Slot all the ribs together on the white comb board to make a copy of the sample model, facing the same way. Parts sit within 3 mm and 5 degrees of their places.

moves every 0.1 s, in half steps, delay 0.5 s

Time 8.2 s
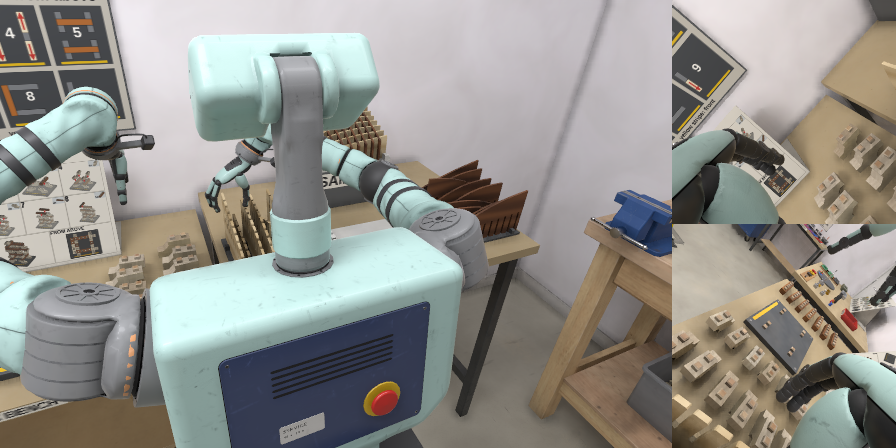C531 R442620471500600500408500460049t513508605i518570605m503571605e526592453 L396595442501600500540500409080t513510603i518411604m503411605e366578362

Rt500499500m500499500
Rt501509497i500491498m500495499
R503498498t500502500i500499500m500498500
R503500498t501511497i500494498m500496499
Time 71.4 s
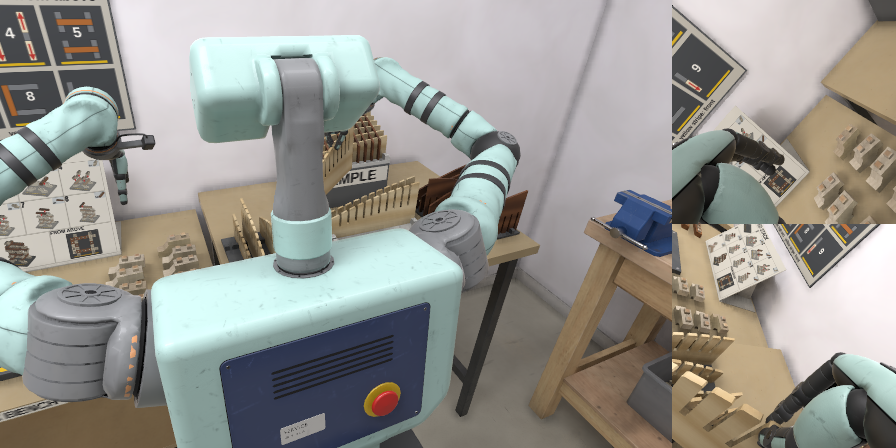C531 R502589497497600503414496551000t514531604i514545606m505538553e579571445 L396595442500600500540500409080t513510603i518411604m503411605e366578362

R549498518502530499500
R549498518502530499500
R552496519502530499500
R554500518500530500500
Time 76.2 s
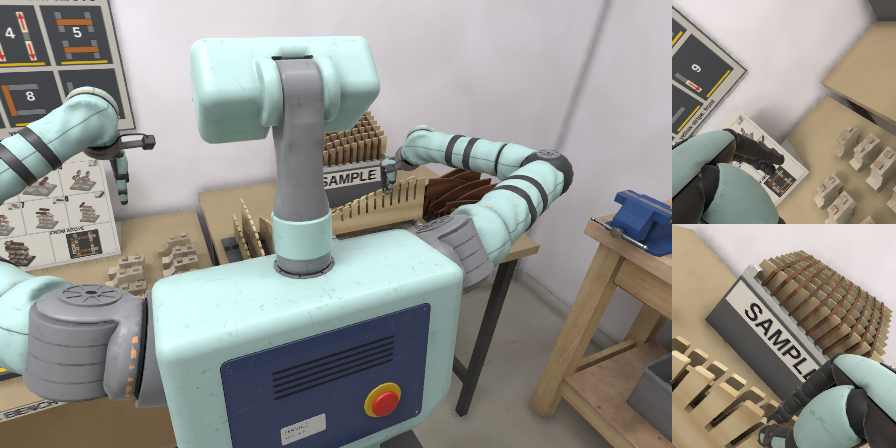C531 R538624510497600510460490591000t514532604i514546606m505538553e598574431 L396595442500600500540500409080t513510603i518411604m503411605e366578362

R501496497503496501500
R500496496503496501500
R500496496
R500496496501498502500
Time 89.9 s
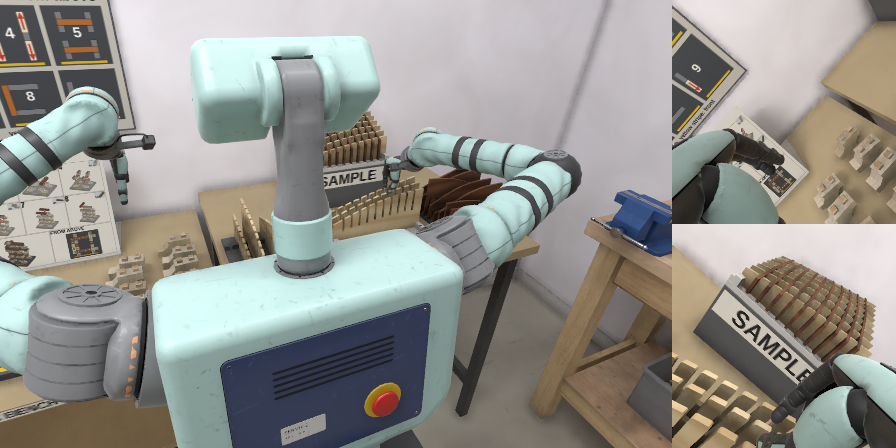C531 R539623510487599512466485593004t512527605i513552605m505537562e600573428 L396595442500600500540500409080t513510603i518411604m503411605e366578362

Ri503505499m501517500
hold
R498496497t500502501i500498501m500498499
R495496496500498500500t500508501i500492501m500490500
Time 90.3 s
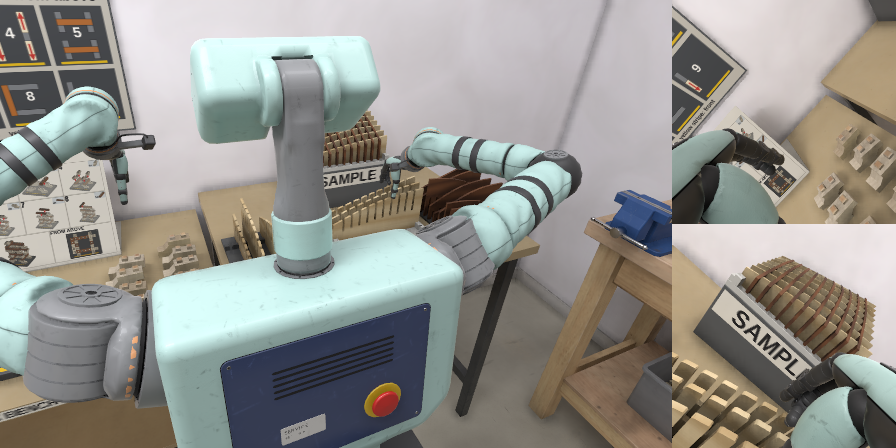C531 R539622510487599512466485593061t512499606i514581606m503564602e601573428 L396595442500600500540500409080t513510603i518411604m503411605e366578362

R490496494500496500500t500514501i500488501m500488500
R483496491500492500500t501512501i500488500m500488500
R478496490501488497500t501509500i500489500m500488500
R471494486501484497500t500505499i500489500m500488500
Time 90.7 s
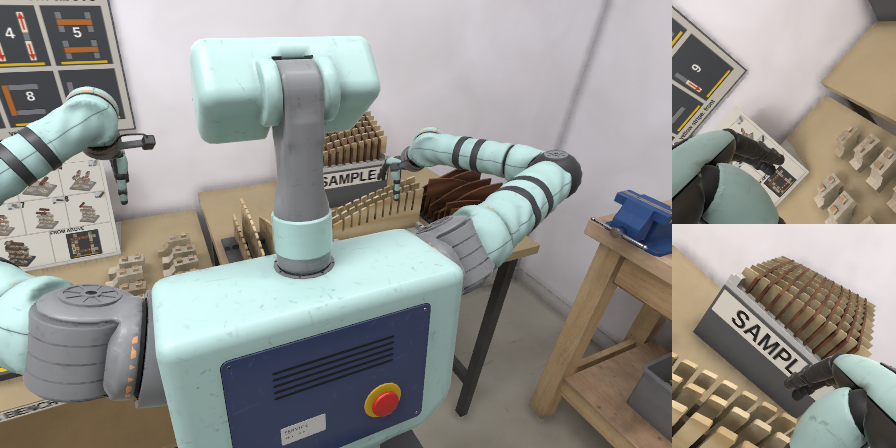C531 R539622510487599512466485593081t512490603i518589604m504588605e601573428 L396595442500600500540500409080t513510603i518411604m503411605e366578362

R463496484501480497500t500502498i500488500m500488500
R458498483501478497500t500506499i500489500m500488500
R452498481499474498500t500511500i500488500m500488500
R447500480501470497500t500512500i500488500m500493500
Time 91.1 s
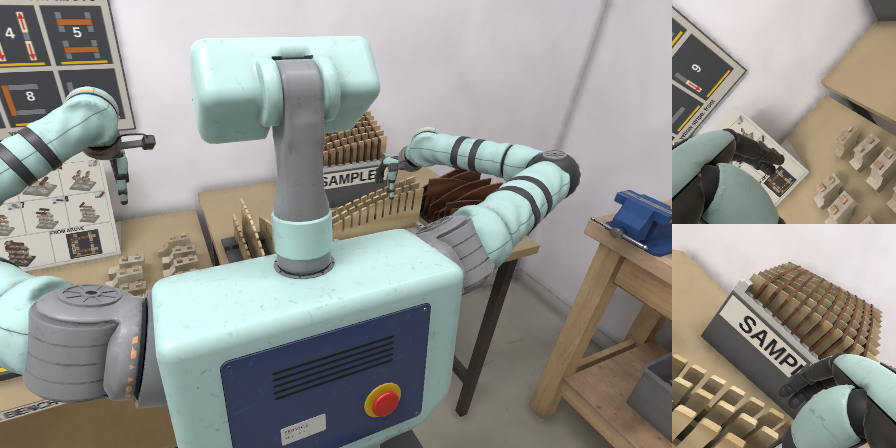C531 R536622509487599511462485591060t513502606i518576605m504575605e600574428 L396595442500600500540500409080t513510603i518411604m503411605e366578362

R440500477501468497500t500511500i500494500m500495500
R439500475501468497500t500511500i500495500m500497500
R439500475501468497500t500501500m500499500
R439498475500468496500t500504499i500495499m500497499
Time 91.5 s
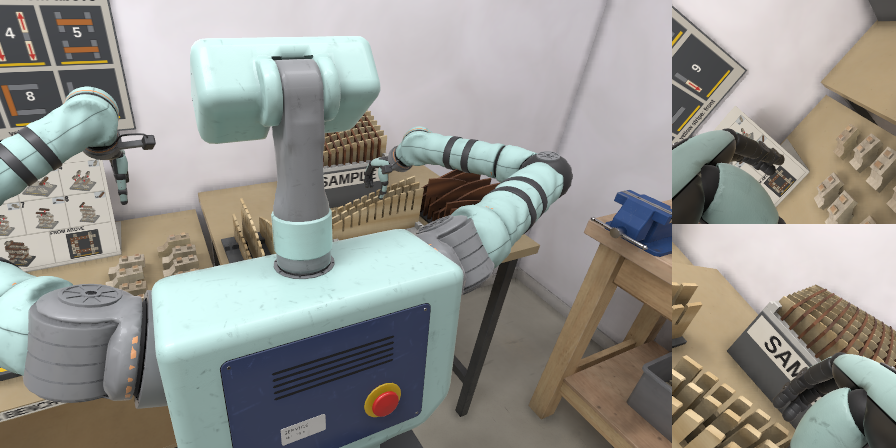C531 R528623506488599509448486584041t513508604i518562606m504560605e598575431 L396595442500600500540500409080t513510603i518411604m503411605e366578362

R439498475500468496500t500503500i500499500m500499500
R439500475501468497500t500503500i500499500
R439500475501468497500t500506499i500497499m500499500
R439500475501468497500t500503500i500501500m499500500
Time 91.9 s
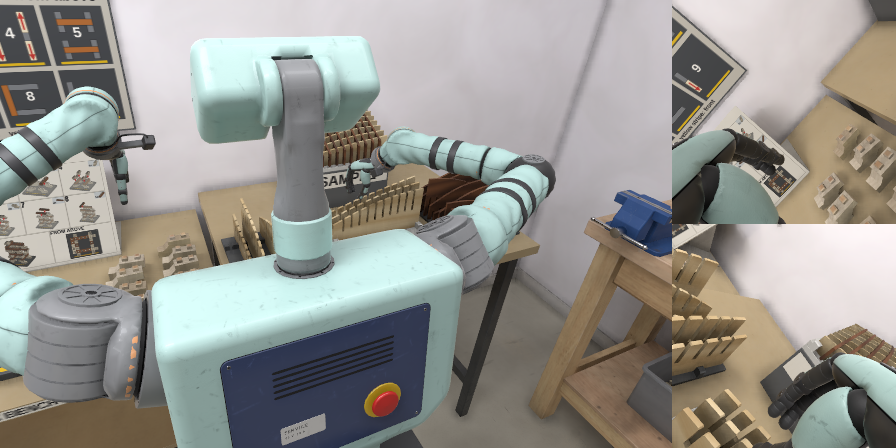C531 R515623502489599507429487569020t513521605i518553606m504553605e594579435 L396595442500600500540500409080t513510603i518411604m503411605e366578362

R439498475501468497500m499500500
R439498475501466497500m500501500e447510528
R439498475500466496500
R439498475500468496500
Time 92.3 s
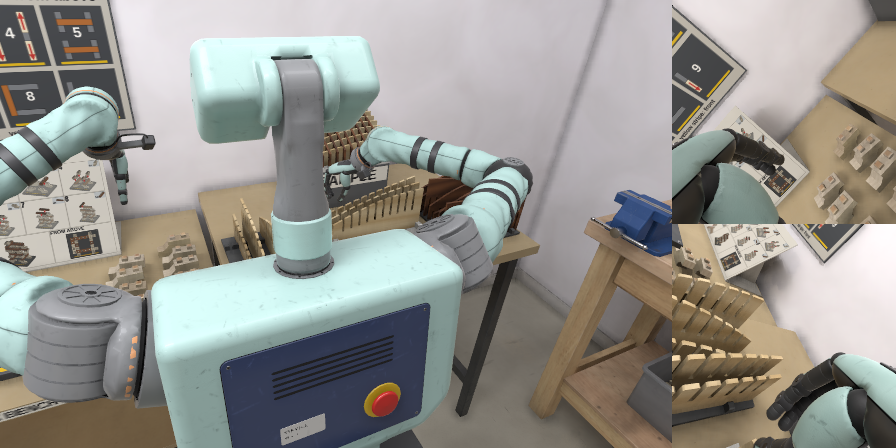C531 R501624496491599504413490549016t513524604i518551606m504552605e587583441 L396595442500600500540500409080t513510603i518411604m503411605e366578362

R437500474501468497500
R439500475501468497500
R442500476501468497500
R439500475501468497500
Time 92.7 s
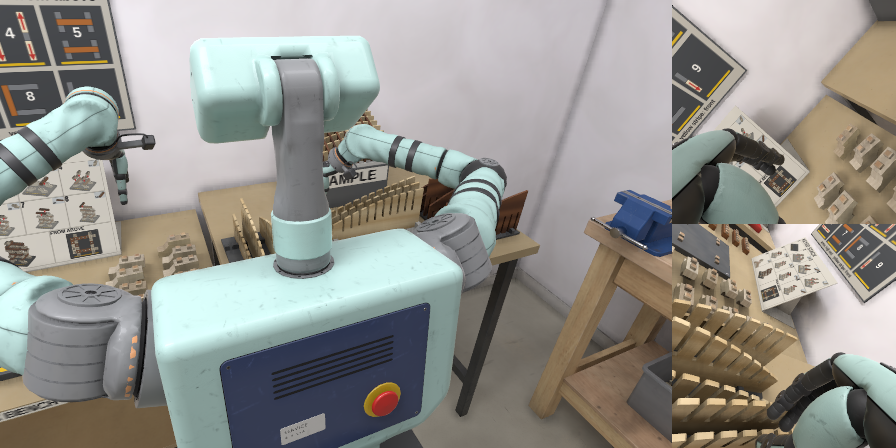C531 R488624492492600502404492525013t513526604i518552605m503552605e577586447 L396595442500600500540500409080t513510603i518411604m503411605e366578362

R439500475501470497500
R444498475501472497500
R449498479502474496500
R455500482502476496500
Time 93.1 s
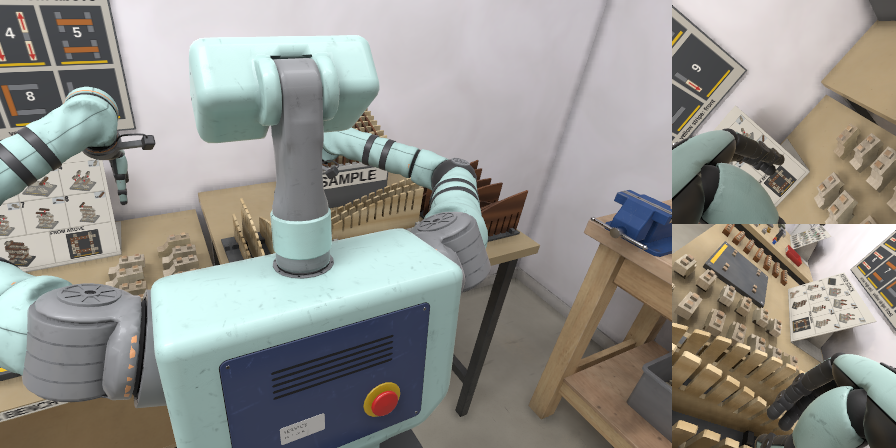C531 R474625486495600500400495500014t513526604i518552605m503553605e564589452 L396595442500600500540500409080t513510603i518411604m503411605e366578362

R462500482501480497500
R471502486500486500500
R481500490500488500500
R487500494502492499500
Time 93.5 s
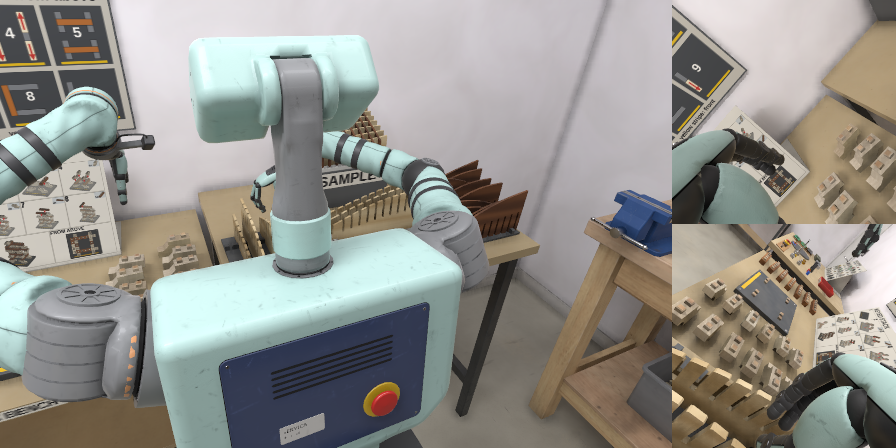C531 R461626481498600500403498477014t513526604i518552605m503553605e549591455 L396595442500600500540500409080t513510603i518411604m503411605e366578362

R493500495502496499500
R497498495500498500500
R501496497
hold
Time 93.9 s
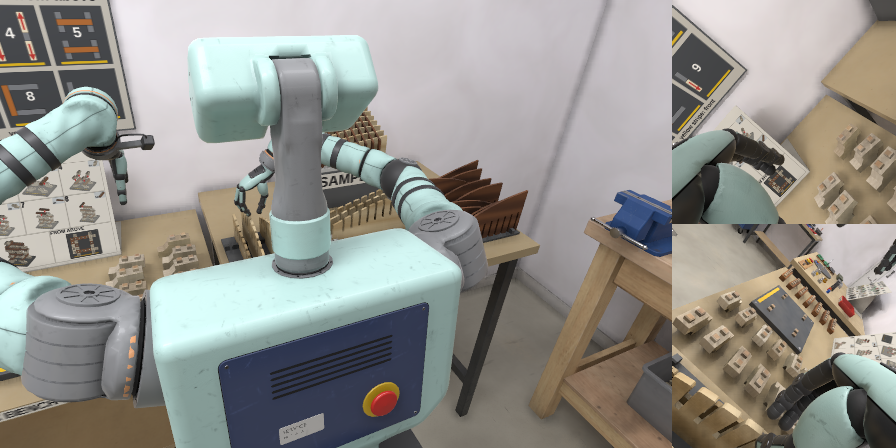C531 R452626478499600500407499463014t513526604i518552605m503553605e538591455 L396595442500600500540500409080t513510603i518411604m503411605e366578362

hold
hold
hold
R503498498
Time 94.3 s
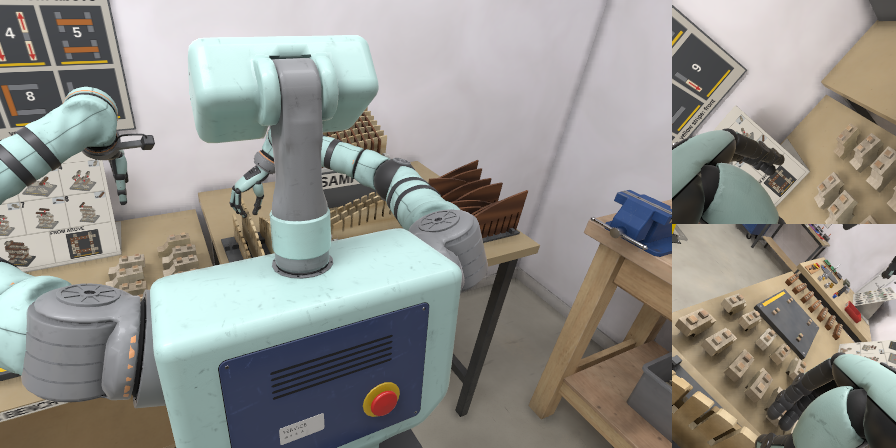C531 R451627478500600500408500460014t513526604i518552605m503553605e534591454 L396595442500600500540500409080t513510603i518411604m503411605e366578362

R506498499
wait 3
R502498496
R502504496
R502508496
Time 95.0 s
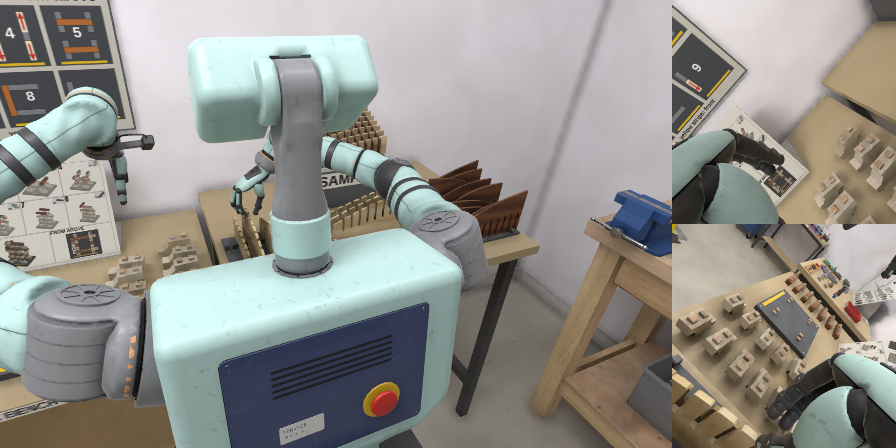C531 R451627478500600500408500460014t513526604i518552605m503553605e534591454 L396595442501600500540500409080t513510603i518411604m503411605e366578362

R502508496
R504508495500498500500
R505508497
R503508498
R502508499
R502510499
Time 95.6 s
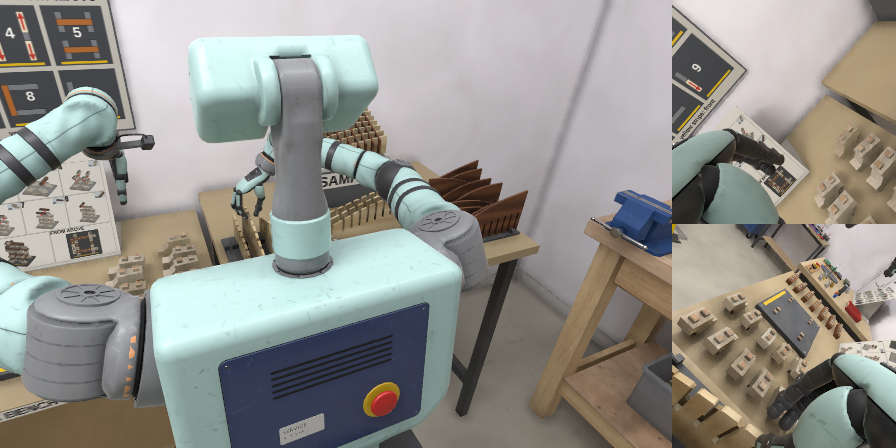C531 R451628478500600500408500460014t513526604i518552605m503553605e535592454 L396595442501600500540500409080t513510603i518411604m503411605e366578362

R503510498
R503508498
hold
hold
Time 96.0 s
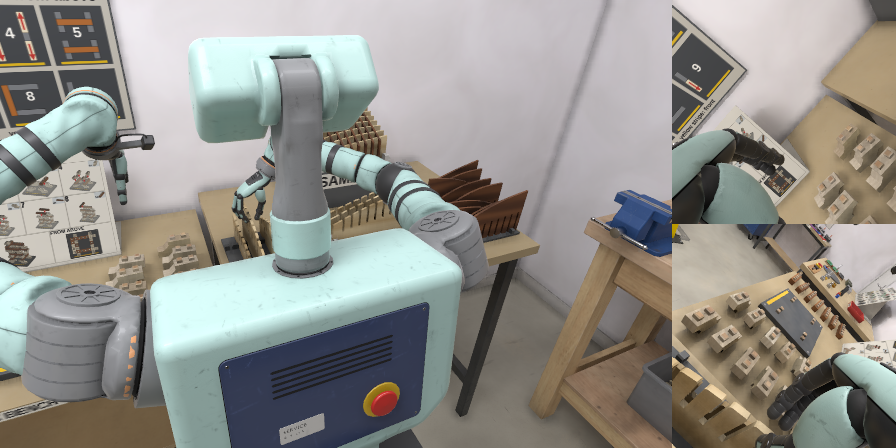C531 R452631478500600500409500460014t513526604i518552605m503553605e535593454 L396595442501600500540500409080t513510603i518411604m503411605e366578362

R501498497i500499500
Rt500505500i500495500m500495500
hold
Rt500505500i500494500m500495500
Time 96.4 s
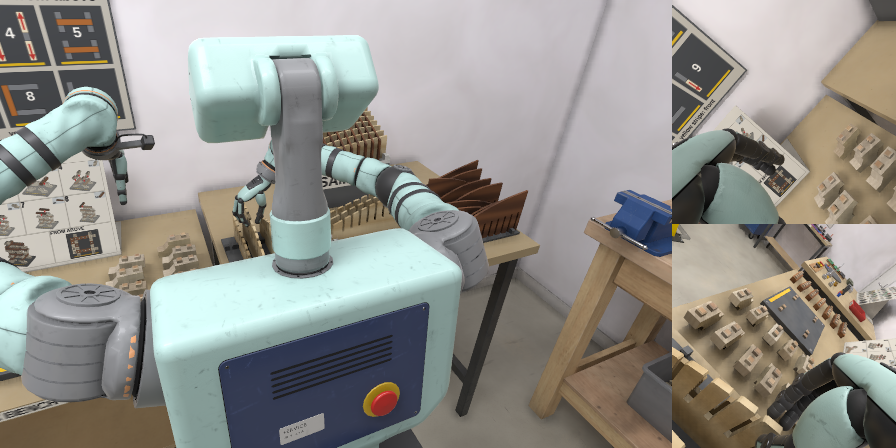C531 R452633478500600500409500460014t513526604i518552605m503553605e535595454 L396595442501600500540500409080t513510603i518411604m503411605e366578362

Rt500505500i500494500m500495500
Rt500503500m500495500
Rt499500500i500499499m500495500
Rt500504498i500495498m500500499
Rt501510497i499493498m500500499
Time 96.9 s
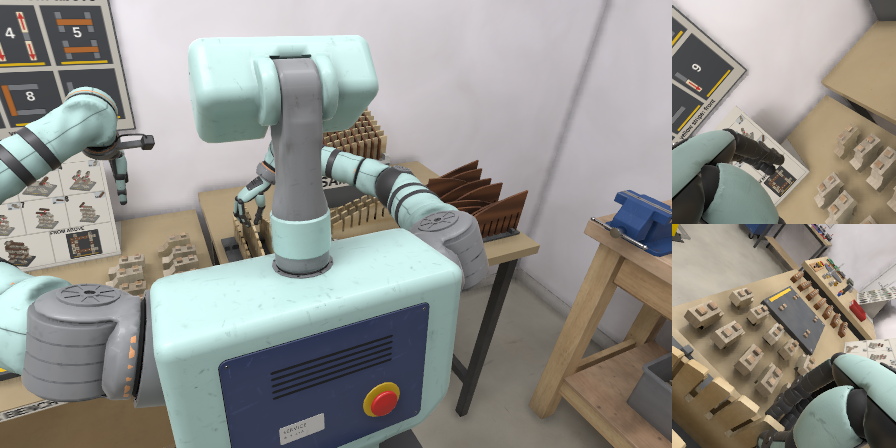C531 R452634478500600500409500460006t513530605i518548606m503549605e535595454 L396595442501600500540500409080t513510603i518411604m503411605e366578362

Ri499494498
Rt500508498i499495498
Ri500494497m500498499
hold
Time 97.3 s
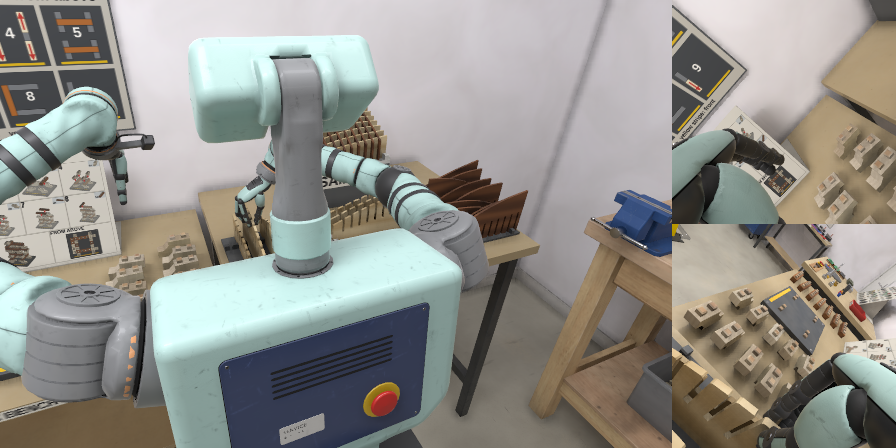C531 R452634478500600500409500460003t513529605i518545606m503545606e535595454 L396595442500600500540500409080t513510603i518411604m503411605e366578362

hold
R503496498t501509497
R503492498i499496498
R503486498t501510497
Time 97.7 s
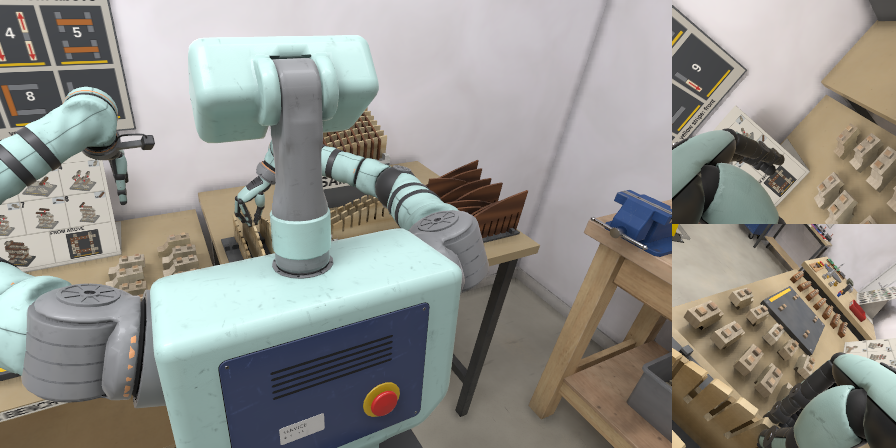C531 R452634478500600500409500460002t513530605i517544606m503546605e535595454 L396595442500600500540500409080t513510603i518411604m503411605e366578362

R502480496
R502474496
R503468498
R504464500502502499500t501511496
R507458500
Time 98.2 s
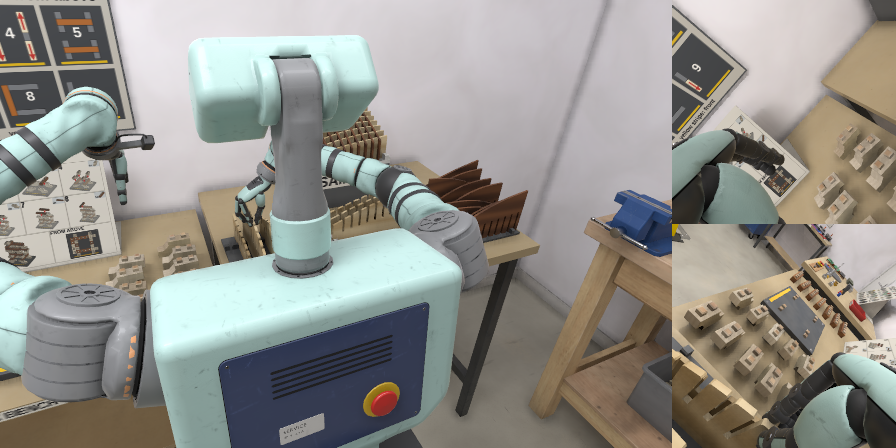C531 R452633478500600500409500460002t513530605i518544606m503545605e535595454 L396595442501600500540500409080t513510603i518411604m503411605e366578362

R507458500500502500500
R507460500500504500500
R506464499
R508468498500502500500e503480501
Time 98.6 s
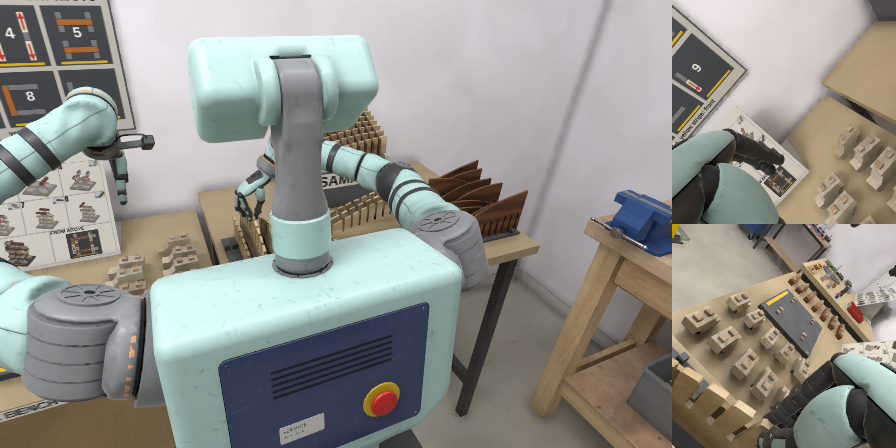C531 R452629478500600500409500460002t513530605i517544606m503545605e535592454 L396595442501600500540500409080t513510603i518411604m503411605e366578362

R506474499
R504480500500502500500m500497498
R503486498
hold
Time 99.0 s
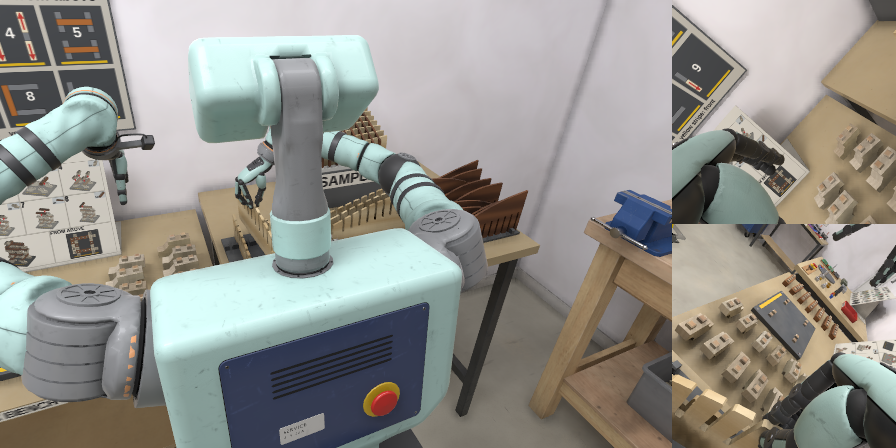C531 R453620478500600501408501462002t512530605i517543606m503546605e536588455 L396595442501600500540500409080t513510603i518411604m503411605e366578362

hold
hold
R502492499
R503486498
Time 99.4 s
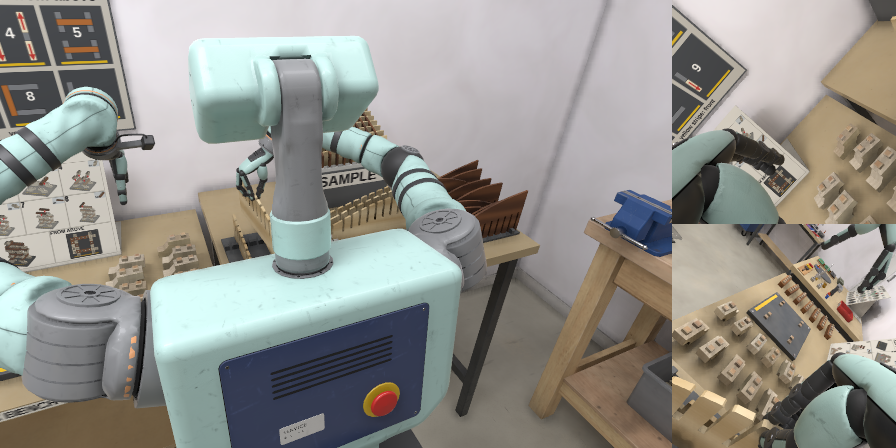C531 R454615478500600501407501463002t512530605i517543606m503546605e537584455 L396595442501600500540500409080t513510603i518411604m503411605e366578362

R502480496
R503474498t503511497m501498499
R503468498500502500500
R503462498
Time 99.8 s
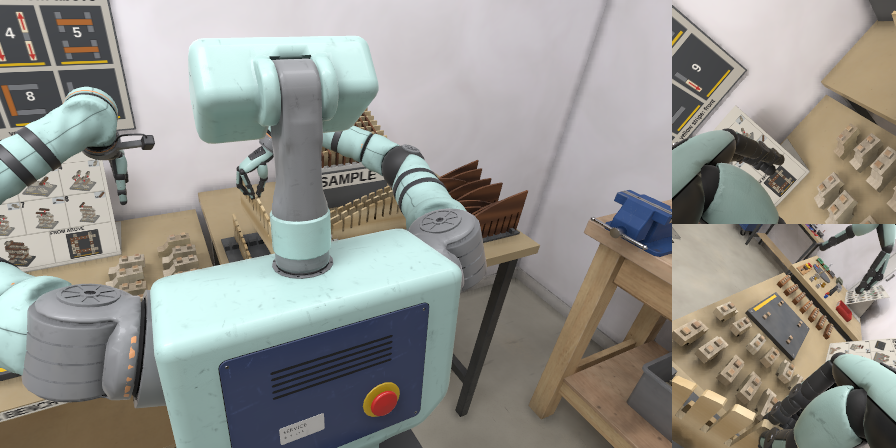C531 R454615478500600501407501463002t512530605i517543606m503545604e538584455 L396595442501600500540500409080t513510603i518411604m503411605e366578362

R503454498
R504448500
R509442499501504502500
R516442500501510502500
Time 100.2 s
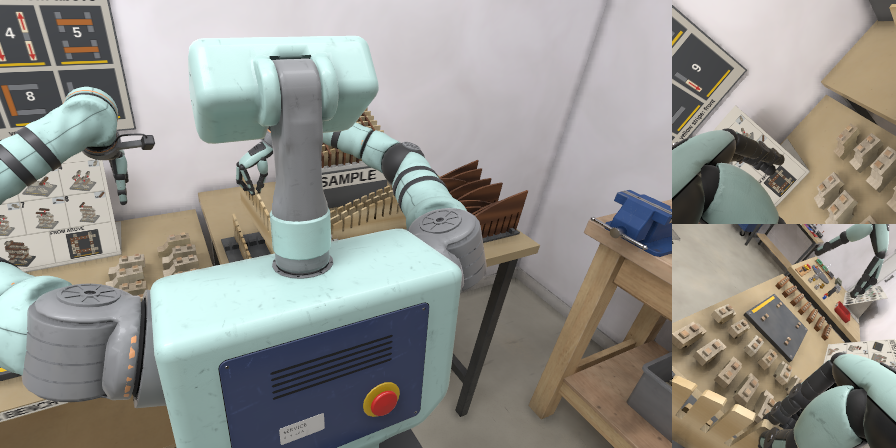C531 R454611478500600501407501463002t512530605i517543606m503545604e537582455 L396595442500600500540500409080t513510603i518411604m503411605e366578362

R533458504498516501500
R547476510498522501500
R555490512500528500500
R557496511500530500500
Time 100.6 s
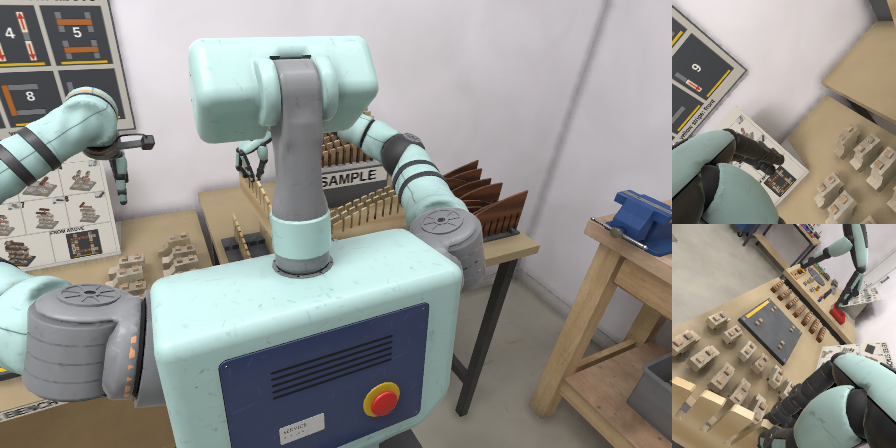C531 R455602479500600500407501464002t512530605i517543606m504546604e536577455 L396595442500600500540500409080t513510603i518411604m503411605e366578362

R557496511498530501500e562492492
R557496511498530501500
R556496514500530500500
R557496516500530500500
